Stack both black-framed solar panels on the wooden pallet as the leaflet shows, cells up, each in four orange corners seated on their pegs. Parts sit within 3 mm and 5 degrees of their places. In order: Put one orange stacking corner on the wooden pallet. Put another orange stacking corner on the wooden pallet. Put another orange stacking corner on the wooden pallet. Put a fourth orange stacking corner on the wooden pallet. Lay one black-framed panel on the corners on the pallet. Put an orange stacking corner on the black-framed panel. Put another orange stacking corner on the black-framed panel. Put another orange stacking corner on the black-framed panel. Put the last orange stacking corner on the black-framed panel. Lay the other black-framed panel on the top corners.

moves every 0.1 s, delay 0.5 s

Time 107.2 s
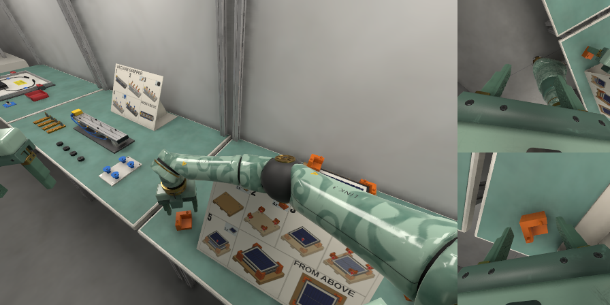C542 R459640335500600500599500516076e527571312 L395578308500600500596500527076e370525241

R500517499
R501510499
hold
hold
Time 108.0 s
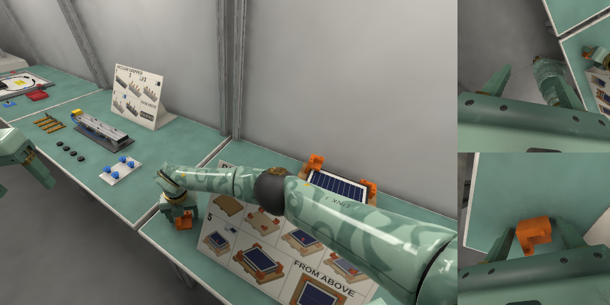C542 R459650333501600499599499514076e524576308 L395578308500600500596500527076e370525241

R500500500500500500490
R500500500500500500490
R500500500500500500490
hold
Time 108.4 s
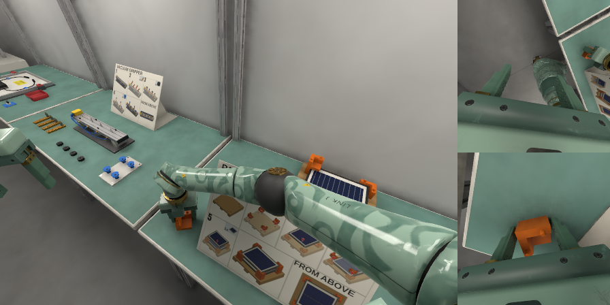C542 R459650334501600500599499514049e524576308 L395578308500600500596500527076e370525241

hold
hold
hold
R500485500
R500468500
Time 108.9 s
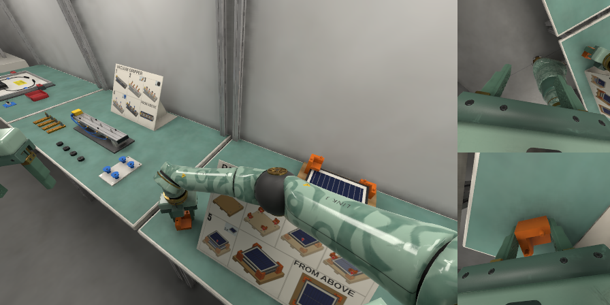C542 R459650334501600500599500514049e524576308 L395578308500600500596500527076e370525241

R503453501500499501500
R506446500499497500500
R510442501499495500500
R513443501499493500500
R515443501499492500500
R516443501500492500500e518467513
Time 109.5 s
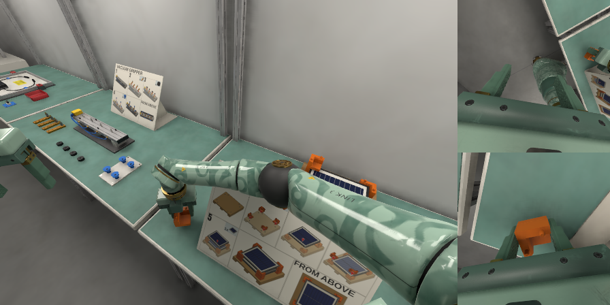C542 R459636334500600501599500515049e528571313 L395578308500600500596500527076e370525241

R516442501500493499500e516468510
R515442500499493499500
R515443500499492500500
R516443501499492500500
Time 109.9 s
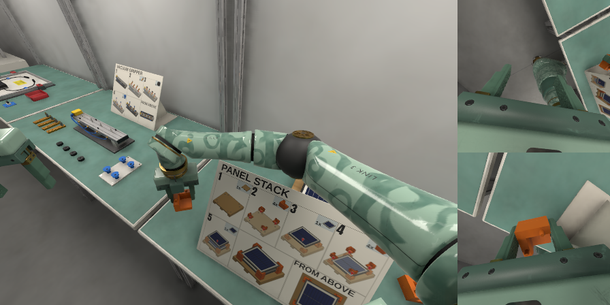C542 R464616334500600500597500524049e536557320 L395578308500600500596500527076e370525241

R520445502499492500500
R525447502500492499500
R535456502500491499500
R545467503500491500500
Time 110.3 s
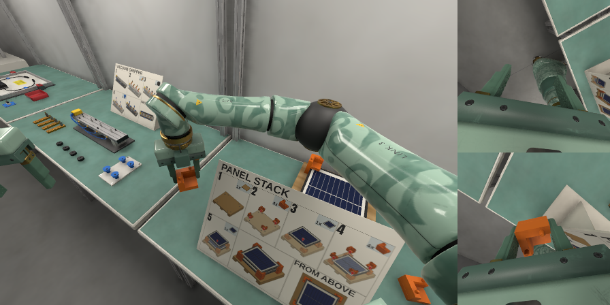C542 R471592335500600500594500534049e543543324 L395578308500600500596500527076e370525241

R553482504499491500500
R558492504499491499500
R559498504500492499500
R558499504500492499500
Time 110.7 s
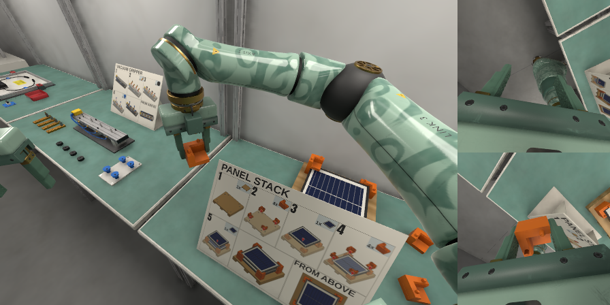C542 R481571336500600501589500545049e553529324 L395578308500600500596500527076e370525241

R558500504499492499500e550504485
R559503504499492499500
R556513504500492499500
R551523504500491499500
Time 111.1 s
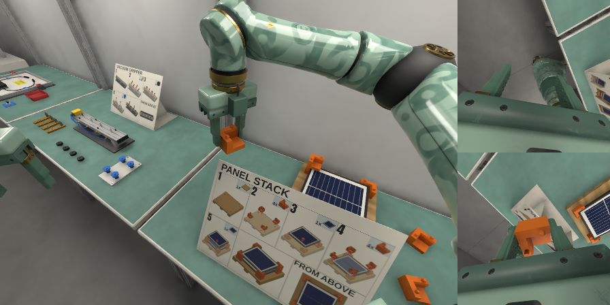C542 R507567339500600501582500557049e574525322 L395578308500600500596500527076e370525241

R541536503500491499500
R531546502500492500500
R524552501500492500500
R520553501500492500500
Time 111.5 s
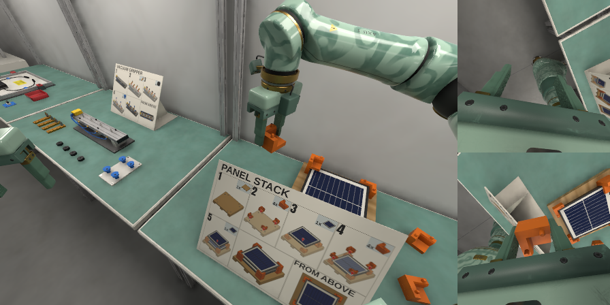C542 R527569341500600500576500565049e594528315 L395578308500600500596500527076e370525241

R519553500500492500500
R519553500501492500500
R519553501501493500500
R518552501500493500500
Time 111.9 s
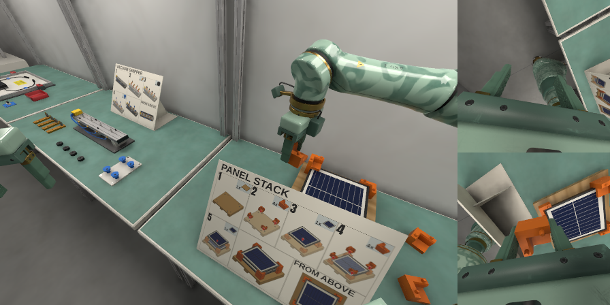C542 R542590342500600500566500575049e606537308 L395578308500600500596500527076e370525241

R515543501500494500500
R511531500501495500500
R506516500
hold
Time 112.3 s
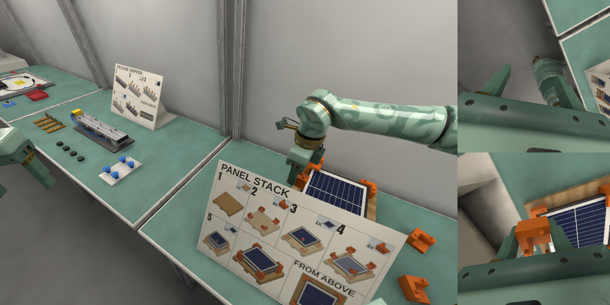C542 R549610343500600500558500581049e610546305 L395578308500600500596500527076e370525241

R500500500
hold
R500500499
R500505497
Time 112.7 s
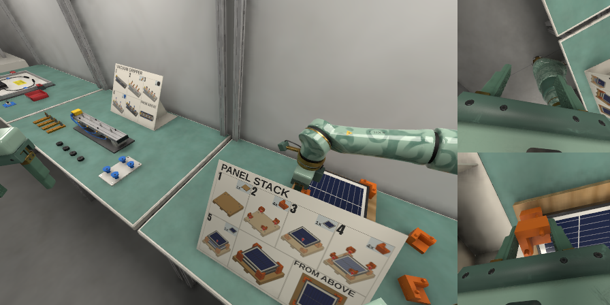C542 R553624343500600500552500585049e612550303 L395578308500600500596500527076e370525241

R500511494500501499500
R500513494
R500511496
R500510498
R500510499
R500509500
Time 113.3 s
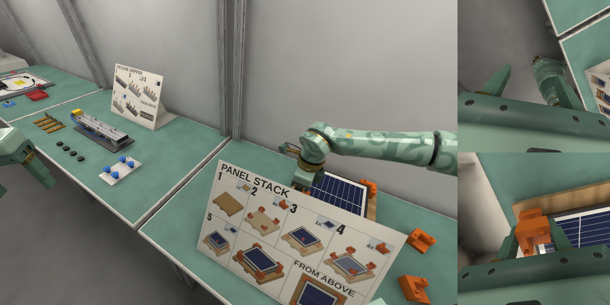C542 R554627342500600500553500585049e611552303 L395578308500600500596500527076e370525241

R500508499
hold
hold
hold
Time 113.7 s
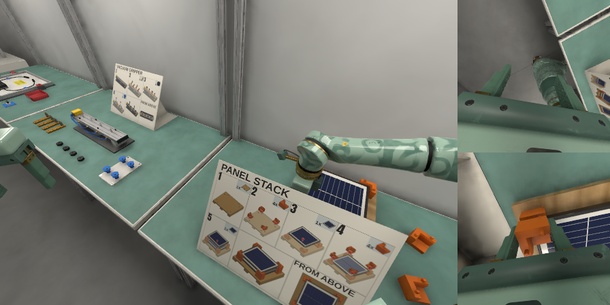C542 R553632342501600500553499585049e611553303 L395578308500600500596500527076e370525241

R500503499499500500527
hold
hold
hold
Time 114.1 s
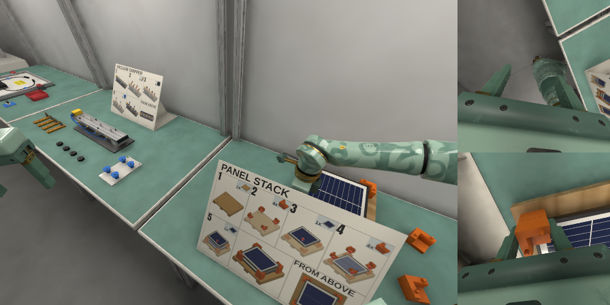C542 R553633342500600500553500585049e611554303 L395578308500600500596500527076e370525241

R500497500
R500484500
R503471500501501500500
R517468496500508500500
R533473492500517500500
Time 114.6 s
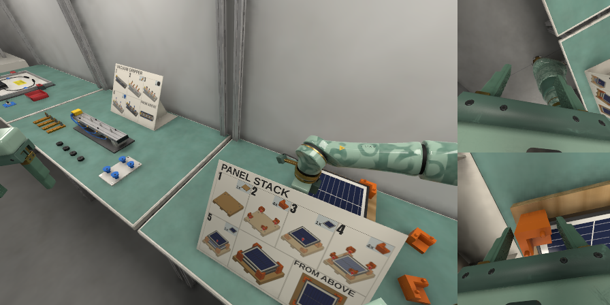C542 R553634341500600499553500585076e610555303 L395578308500600500596500527076e370525241

R547484489500524500500
R554494488500527500500
R556500487500528500500
R556500487500528499500
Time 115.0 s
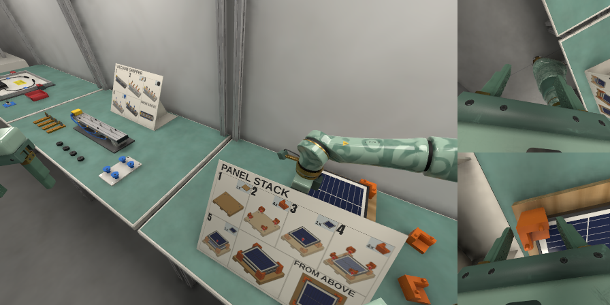C542 R556625341500600500557500582076e614550300 L395578308500600500596500527076e370525241

R556499486500528499500
R556499486500528500500
R556500487500528500500
R556500487500528500500
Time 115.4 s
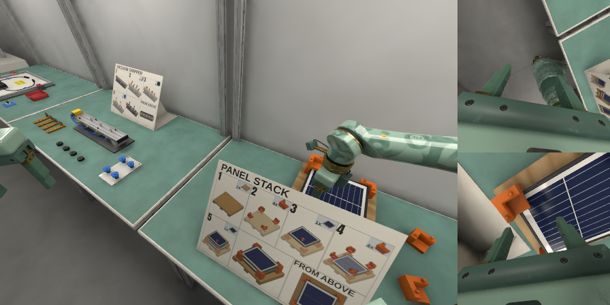C542 R577621337500600500583500556076e626546285 L395578308500600500596500527076e369525241

R556499487500528499500
R556499487500528499500e506495475
R556500486500528500500e504497479
R556502486500529500500e503498482
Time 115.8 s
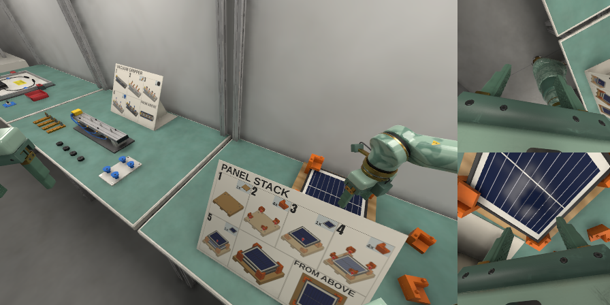C542 R597621332500600500597500523076e632541271 L395578308500600500596500527076e370525241

R555508487500530499500
R551516488501532499500
R545528489501532499500
R537537491500531500500
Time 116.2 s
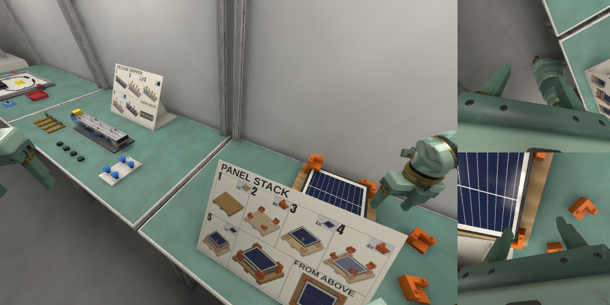C542 R624621327499600500597500477076e635538260 L395578308500600500596500527076e370525241

R525536494500525500500
R515529497501518499500
R507516499501509499500
R502505499
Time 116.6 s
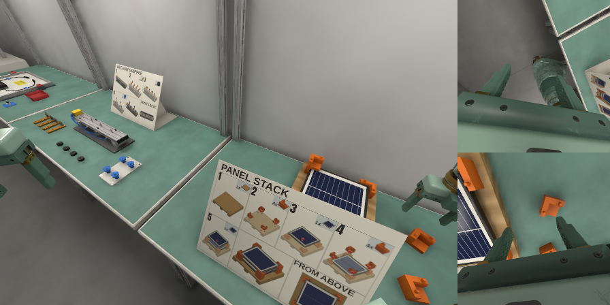C542 R643626323499600500580501441076e635539258 L395578308500600500596500527076e370525241

hold
hold
hold
hold
